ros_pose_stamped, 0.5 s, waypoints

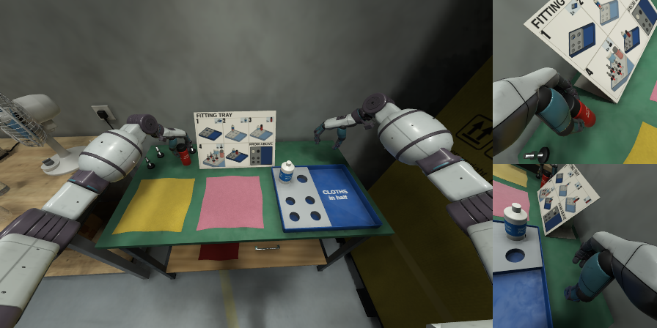R 794 -437 159, 0 1 -100, 61 79 0, 61, tips 21 17 153, 30 99 155, 6 99 155. L 848 308 91, -1 0 -100, -84 54 1, 42, tips 22 -25 153, 33 -88 154, 8 -87 154. Base. Head -3 46. Camera 163 -4 680, 70 -3 -72, -5 -100 0
right_pose: {position: {x: 0.7939, y: -0.4372, z: 0.1588}, orientation: {x: -0.325, y: -0.946, z: -0.002, w: 0.002}}
right_gripper: {position: 0.0612}
right_thumb: {thumb_x: 0.0213, thumb_y: 0.0173, thumb_z: 0.1533}
right_index: {index_x: 0.0298, index_y: 0.0991, index_z: 0.1547}
right_middle: {middle_x: 0.0059, middle_y: 0.0988, middle_z: 0.1545}
left_pose: {position: {x: 0.8475, y: 0.3083, z: 0.0915}, orientation: {x: 0.477, y: -0.879, z: -0.002, w: 0.002}}
left_gripper: {position: 0.0416}
left_thumb: {thumb_x: 0.0215, thumb_y: -0.0255, thumb_z: 0.1531}
left_index: {index_x: 0.0335, index_y: -0.0879, index_z: 0.1544}
left_middle: {middle_x: 0.0085, middle_y: -0.0870, middle_z: 0.1543}
base: {forward: 0.0000, left: 0.0000, turn_left: 0.000}
head: {pan: -0.048, tilt: 0.800}

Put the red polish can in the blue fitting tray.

right_pose: {position: {x: 0.7936, y: -0.4371, z: 0.1588}, orientation: {x: -0.325, y: -0.946, z: -0.002, w: 0.002}}
right_gripper: {position: 0.0610}
right_thumb: {thumb_x: 0.0215, thumb_y: 0.0176, thumb_z: 0.1533}
right_index: {index_x: 0.0298, index_y: 0.0989, index_z: 0.1547}
right_middle: {middle_x: 0.0059, middle_y: 0.0984, middle_z: 0.1545}
left_pose: {position: {x: 0.8475, y: 0.3085, z: 0.1379}, orientation: {x: 0.478, y: -0.879, z: -0.002, w: 0.002}}
left_gripper: {position: 0.0266}
left_thumb: {thumb_x: 0.0226, thumb_y: -0.0458, thumb_z: 0.1491}
left_index: {index_x: 0.0320, index_y: -0.0758, index_z: 0.1524}
left_middle: {middle_x: 0.0086, middle_y: -0.0748, middle_z: 0.1509}
base: {forward: 0.0000, left: 0.0002, turn_left: 0.000}
head: {pan: -0.049, tilt: 0.800}
